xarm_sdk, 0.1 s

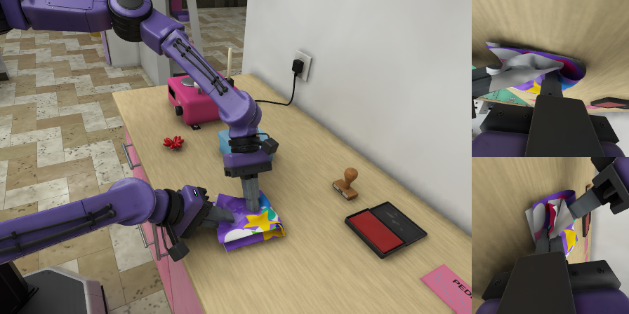R 638 167 19, 65 54 -53, 41 33 85, 6. L 683 222 25, 34 -45 -83, 76 65 -4, 0. Camera 759 -252 517, -20 77 -60, 95 30 7
right.set_servo_cartesian([637.5, 167.0, 18.8, 122.2, -0.5, 129.7])
right.set_gripper_position(54)
left.set_servo_cartesian([683.0, 221.7, 24.5, -177.4, 34.2, 131.9])
left.set_gripper_position(0)

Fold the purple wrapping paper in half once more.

right.set_servo_cartesian([633.4, 162.4, 14.1, 123.4, -0.7, 130.1])
right.set_gripper_position(4)
left.set_servo_cartesian([691.5, 232.4, 21.6, -179.6, 34.0, 131.7])
left.set_gripper_position(60)
